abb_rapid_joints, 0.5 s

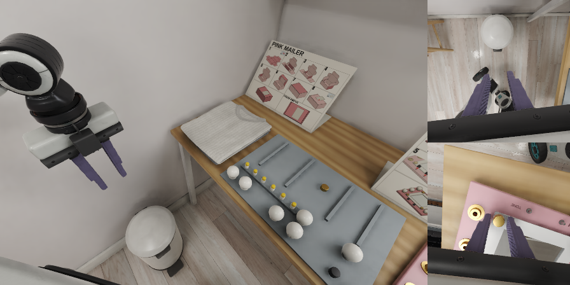R joints 50 120 -101 107 -81 42 -164, 125 -602 45, 0 0 -100, 57 82 0, 34. L joints 102 77 -93 133 98 -95 -64, 319 303 224, 0 0 -100, 86 -51 0, 36. Torso joints 375. Base. Camera 148 19 584, 67 16 -73, 23 -97 0
T_ROB_R: MoveAbsJ [50.4,120.5,-100.6,107.5,-80.9,41.5,-164.5], vmax, fine, tool0;
T_ROB_R: g_MoveTo 34.1;
T_ROB_L: MoveAbsJ [101.8,77.3,-92.9,133.1,97.8,-94.5,-64.3], vmax, fine, tool0;
T_ROB_L: g_MoveTo 35.5;
Set_torso [374.9];
Set_base [0.0,0.0,0.0];

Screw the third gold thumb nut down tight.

T_ROB_R: MoveAbsJ [50.4,120.5,-100.6,107.5,-80.8,41.5,-164.5], vmax, fine, tool0;
T_ROB_R: g_MoveTo 0.1;
